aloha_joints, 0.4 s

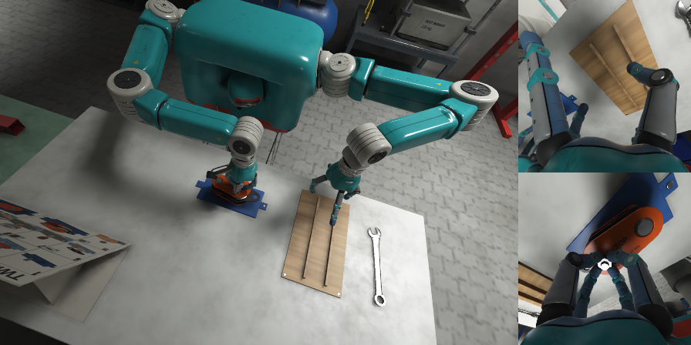R joints 91 6 -72 80 85 -91 -89, 368 102 85, 0 0 -100, -100 -1 0, 15, tips 0 -14 123, 14 0 124, 0 15 124, -15 0 123. L joints 72 95 -66 132 -80 83 152, 331 356 136, 0 0 -100, -15 99 0, 82, tips 0 48 123, 92 0 112, 0 -48 123, -95 0 110. Torso joints 433. Base. Camera 731 187 703, -57 -6 -82, -29 95 13
[1.250, 1.660, -1.145, 2.304, -1.388, 1.440, 2.656, 0.65, 0.000, 0.048, 0.123, 0.092, 0.000, 0.112, 0.000, -0.048, 0.123, -0.095, 0.000, 0.110, 1.581, 0.098, -1.248, 1.403, 1.489, -1.587, -1.555, 0.12, 0.000, -0.014, 0.123, 0.014, 0.000, 0.124, 0.000, 0.015, 0.124, -0.015, 0.000, 0.123, 0.433, 0.000, 0.000, 0.000]

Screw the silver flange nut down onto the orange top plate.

[1.250, 1.661, -1.145, 2.304, -1.388, 1.440, 2.655, 0.65, 0.000, 0.048, 0.123, 0.095, 0.000, 0.109, 0.000, -0.048, 0.123, -0.097, 0.000, 0.107, 1.554, 0.084, -1.215, 1.397, 1.453, -1.621, -0.671, 0.00, 0.000, -0.001, 0.116, -0.009, 0.000, 0.110, 0.000, -0.007, 0.111, 0.006, 0.000, 0.111, 0.433, 0.000, 0.000, 0.000]
